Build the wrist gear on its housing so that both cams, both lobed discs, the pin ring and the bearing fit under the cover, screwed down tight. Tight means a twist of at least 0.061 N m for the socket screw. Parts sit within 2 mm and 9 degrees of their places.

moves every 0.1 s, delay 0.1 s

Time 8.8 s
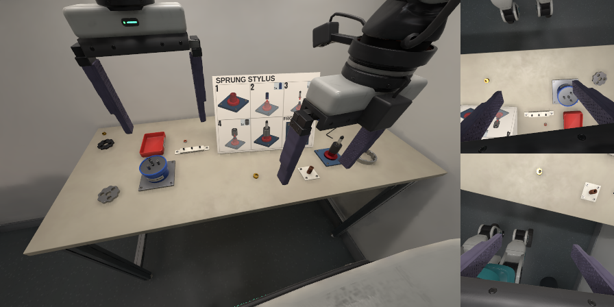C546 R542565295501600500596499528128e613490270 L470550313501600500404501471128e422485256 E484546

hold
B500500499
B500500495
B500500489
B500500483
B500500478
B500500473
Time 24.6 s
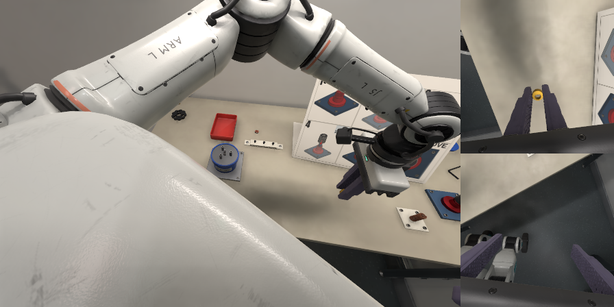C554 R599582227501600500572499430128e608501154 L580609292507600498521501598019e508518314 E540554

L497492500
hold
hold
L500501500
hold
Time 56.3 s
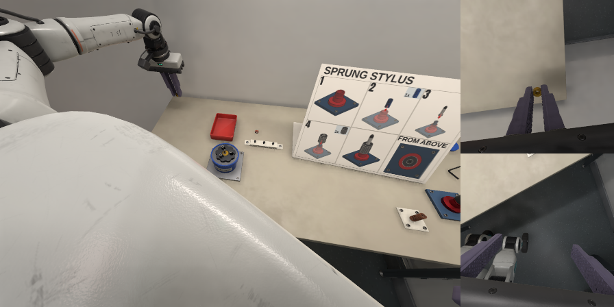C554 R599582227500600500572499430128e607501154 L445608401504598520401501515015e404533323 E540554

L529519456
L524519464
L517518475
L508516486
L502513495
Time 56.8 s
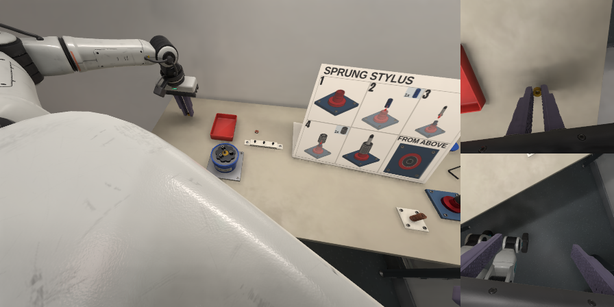C554 R599582227500600500572499430128e607501154 L458617381504598520401501515015e400535320 E540554

L500509499
L499506500
L499503500
hold
hold
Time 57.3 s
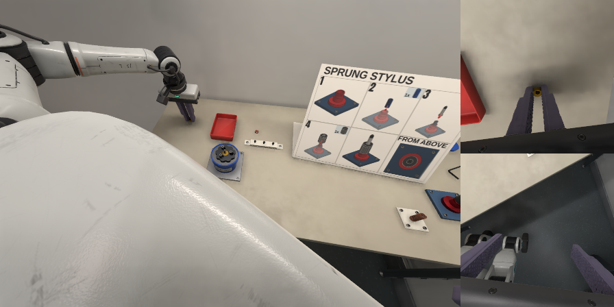C554 R599582227501600500572499430128e607501154 L458622380504598520401501515015e401535320 E540554

L500500500500500500519
hold
hold
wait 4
L500499500
hold
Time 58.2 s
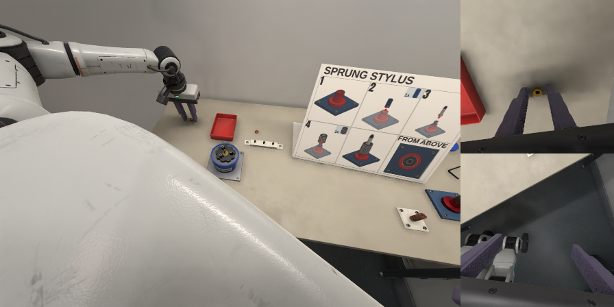C554 R599582227500600500572499430128e607501154 L458622380504598520401501515034e401535320 E540554

hold
L500495500
L500485500
L500476501498494499500
L499473502494483498500
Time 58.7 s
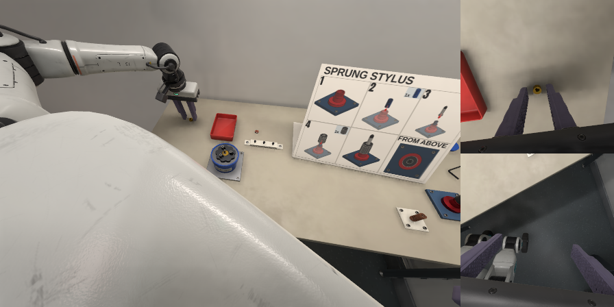C554 R599582227500600500572499430128e607501154 L458619380504598520401501515034e400535319 E540554

L499479503491472498500
Re500501500 L498491503489464498500e515491512
L498499503490466498500e515491512
L498500503493474499500
L499502501495482500500
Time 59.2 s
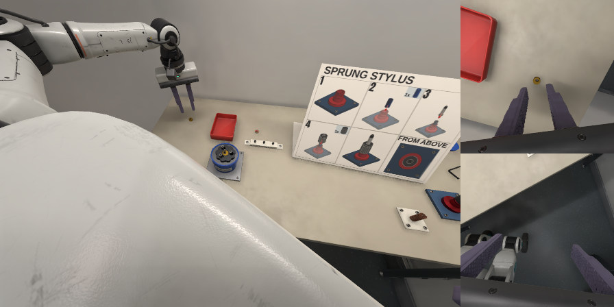C554 R599582227501600500572499430128e607501154 L457610381502600506407504464034e405532324 E540554

L500502501497489501500
L500501501499495501500
L500500500500498500500
hold
hold
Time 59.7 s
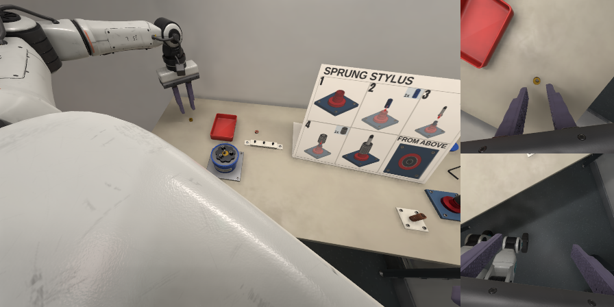C554 R599582227500600500572499430128e607501154 L457611382501600501416501446034e408532326 E540554

hold
L500510501500501500500
L500520502500502500500
L500524501
L501521500500501500500
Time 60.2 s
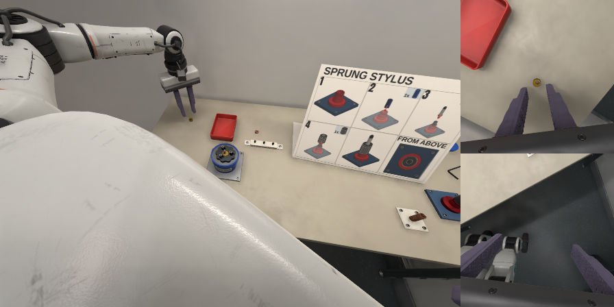C554 R599582227501600500572499430128e607501154 L457617382501600501415501447034e409532327 E540554

L501515500
L500509500
L500504499
hold
L500500500
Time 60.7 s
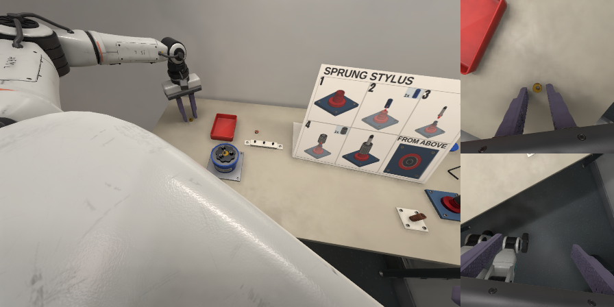C554 R599582227501600500572499430128e607501154 L457623382501600500415501448034e411534327 E540554

hold
L500500500500500500466
hold
L500500500
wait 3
L500499500
L500493500
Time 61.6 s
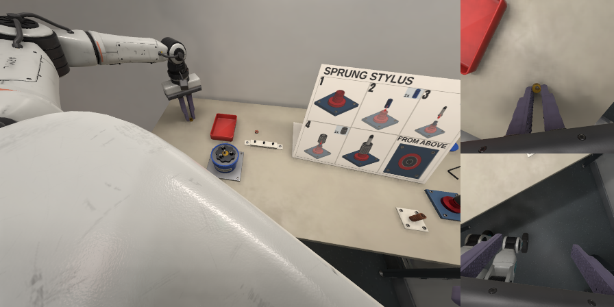C554 R599582227500600500572499430128e607501154 L457623382501600500415501448015e411534327 E540554

L501484499
L501474497
L502468495
L503470493
L503477493
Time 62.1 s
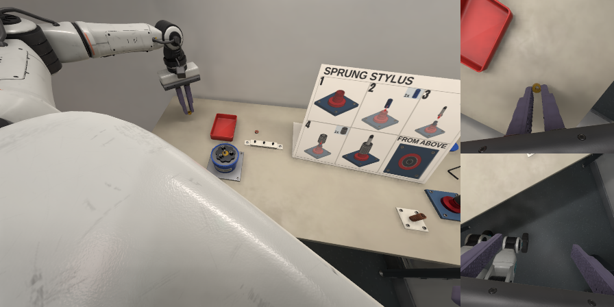C554 R599582227500600500572499430128e607501154 L458611380501600501415501448015e408532326 E540554

L501487496
L500496499
hold
hold
L505498493500493500500
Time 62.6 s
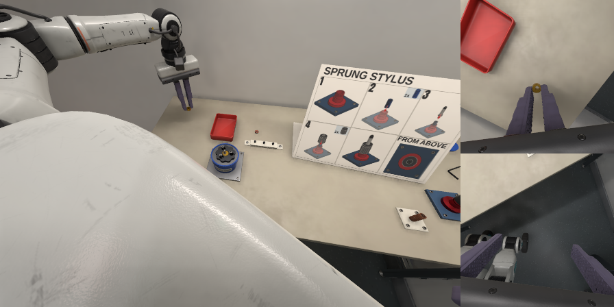C554 R599582227501600500572499430128e607501154 L459606379501600500415501448015e407532325 E540554

L509495485500485500500
L514491477500477500500
L518488471500470500500
L522486465499464500500
L526484462499461499500e501494500
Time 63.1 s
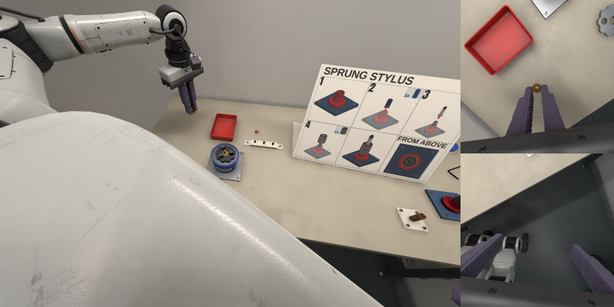C554 R599582227500600500572499430128e607501154 L466601367500600502442501418015e405532324 E540554

L526487459499460499500e503493501
L525492458499460500500
L525495458499459500500
L526497458499459500500
L526502458499459500500
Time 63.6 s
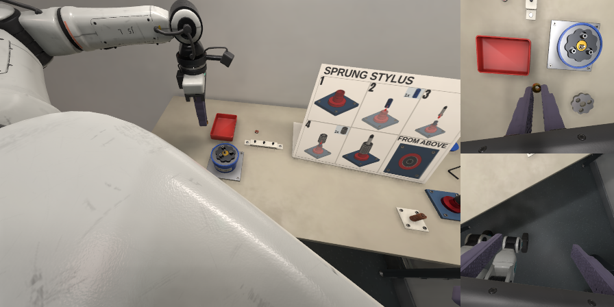C554 R599582227501600500572499430128e607501154 L480596345499600501515502401015e407529325 E540554

L525505459500460499500e517491509
L523505462500463499500e519489509
L520504466499467499500
L516506475499475499500
L511508485499484500500
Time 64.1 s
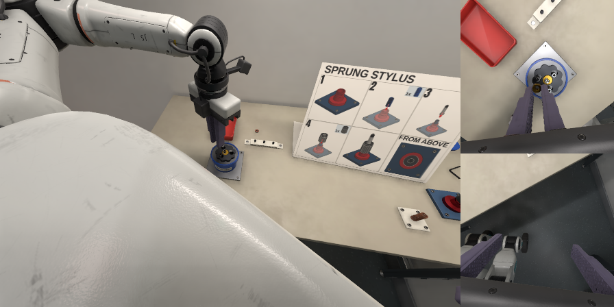C554 R599581227501600500572499430128e607500154 L492597326499600501571502429015e417523330 E540554

L506509494499492500500
L502508499
L500505500500499499500
hold
hold
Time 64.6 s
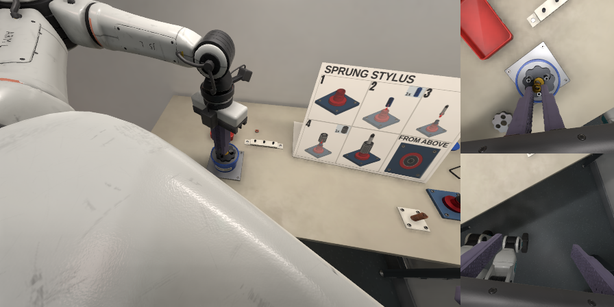C554 R599581227501600500572499430128e607501154 L495601322499600500581501441015e421523332 E540554

L501502500
L502504501
L502505501
L501506501
L500503500
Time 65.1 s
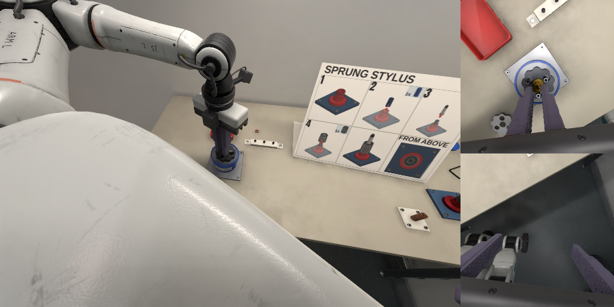C554 R599581227500600500572499430128e607501153 L496602322500600500581500441015e422523332 E540554

L500501499
L501500499
L502500500
hold
L502500501
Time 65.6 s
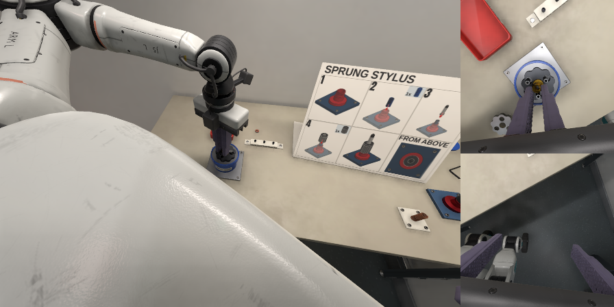C554 R599581227501600500572499430128e607501153 L496603322499600500581501441015e423523333 E540554

L502500502
L501500502
L500500502
L500500501
L500500499501500500500
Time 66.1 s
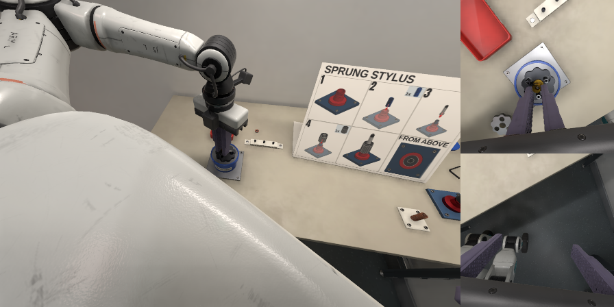C554 R599581227501600500572499430128e607501154 L496603322499600500581500441015e422523333 E540554

L501501499
hold
L502502501
hold
hold
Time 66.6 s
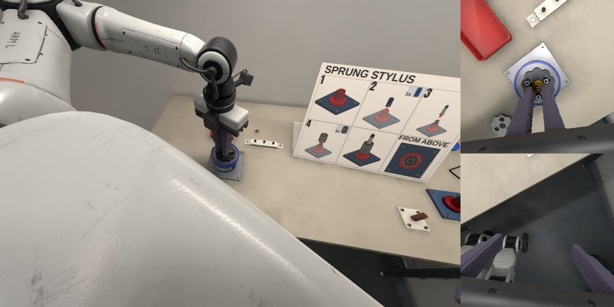C554 R599581227501600500572499430128e607501154 L496603322499600501581501441015e423523333 E540554

hold
L501503500
L501505500
L501504500
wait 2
L501501500500500500540
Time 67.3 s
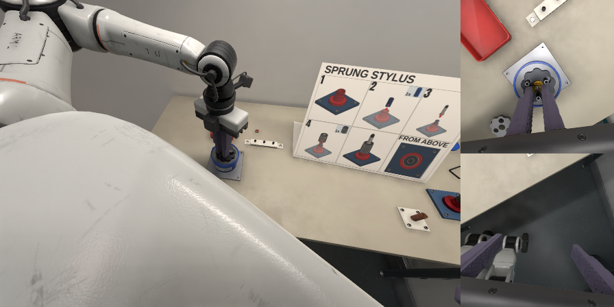C554 R599581227501600500572499430128e607501154 L496604322499600501581501441015e423524333 E540554

L501501500500500500540
L501501500500500500540
L501501500500500500540
L501500501500500500540
L500500500500500500536
L500500500
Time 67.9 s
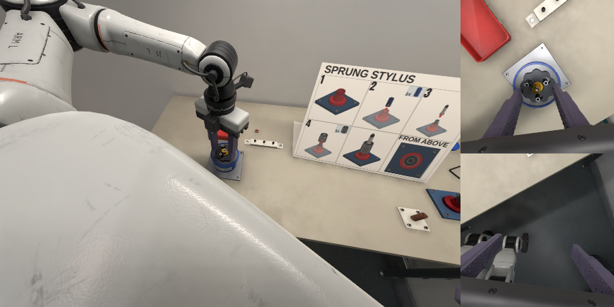C554 R599581227500600500572499430128e607501154 L496605322499600501581501441056e423524333 E540554

hold
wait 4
L500499500
hold
L500494500
L501484500
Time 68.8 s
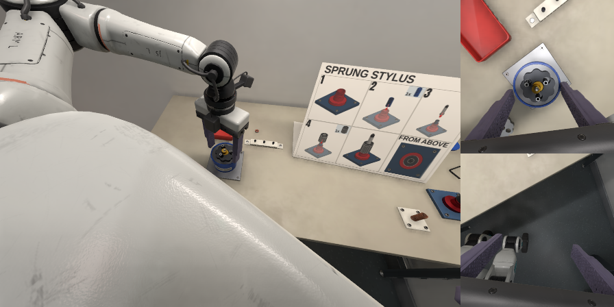C554 R599581227501600500572499430128e607501154 L496604322499600501581501441085e423524333 E540554

L491477498498497500500
L473474493495492501500
L455484488492488502500
L442502486490485504500
L438519486489483506500
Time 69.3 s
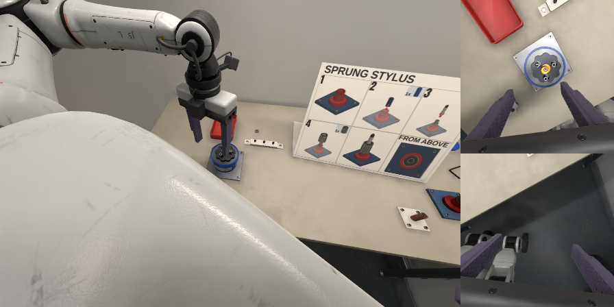C554 R599581227500600500572500430128e607501154 L486594319498600494587498450085e411526327 E540554

L441530488489484506500
L451531490492487505500
L465525492495491505500
L477518494496494504500
L486511497
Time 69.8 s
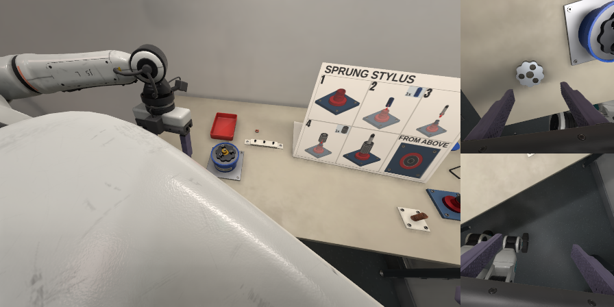C554 R599581227500600500572500430128e607501153 L458607313494597477597500475085e389540307 E540554

L492506499499498501500
L497502500
L499500500500500501500
L500500500
hold
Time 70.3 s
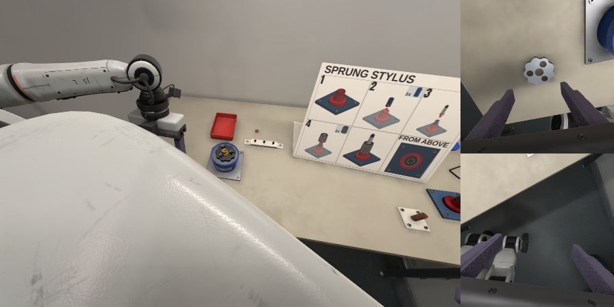C554 R599581227500600500572499430128e607501153 L454610312493596474598501478085e387541304 E540554

L503505503502500499500
L507513509504501499500
L507519510505501499500
L506522507504501499500
L503520504
